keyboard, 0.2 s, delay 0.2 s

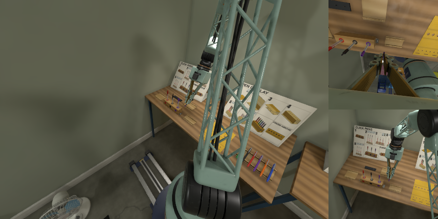R 183 517 670, -32 91 -25, 63 0 -78, 4. Camera 684, 0 67 74, 100 0 0

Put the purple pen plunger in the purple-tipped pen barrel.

> a9 r11 w5 i5 l6 x4
